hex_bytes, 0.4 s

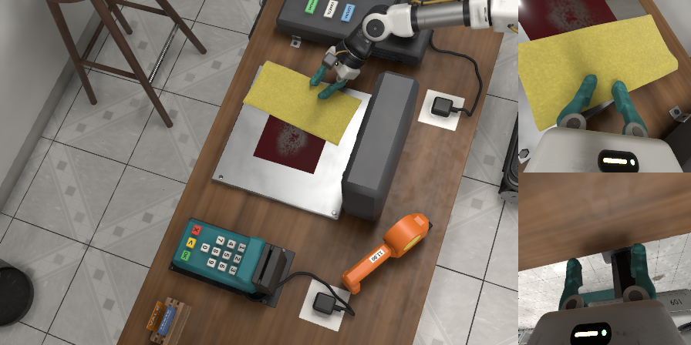R 392 1203 911, 0 100 0, 36 0 93, 72. L -40 1227 682, -66 68 -33, -44 0 90, 22. Camera 1256, -13 92 37, 99 14 0

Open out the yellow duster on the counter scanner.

80080080080080080000086479B7D685080C7C3702
